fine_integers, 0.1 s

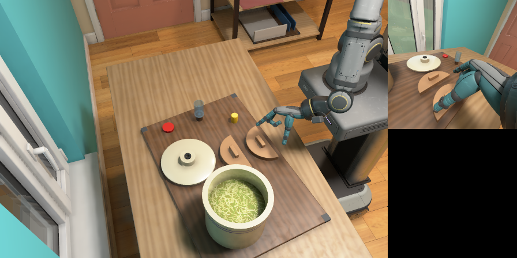R 404 147 916, 56 23 -79, 51 -85 11, 60, tips 13 -11 103, 13 88 104, 5 37 62. Base. Camera 770 701 1742, -14 -61 -78, -96 28 -5
40447,14676,91573,-27971,-8234,-9854,6013,1272,-1057,10323,1289,8750,10436,498,3681,6225,0,0,0

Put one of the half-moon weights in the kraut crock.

39054,12252,92426,-28568,-3283,-11231,5997,1259,-1023,10334,1323,8900,10424,499,3648,6241,0,1,0
